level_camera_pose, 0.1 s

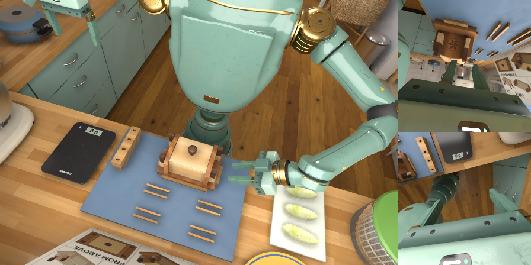R -313 410 611, 0 100 0, -96 0 28, 110. L 158 608 297, -77 59 25, -32 -2 -95, 36. Base. Camera 758, 7 81 58, 100 -9 0
R422602403500600500404500528110 L540652324423559525468498405036 B500500500

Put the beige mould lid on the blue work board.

R422603403 L540654324422557524471500404036
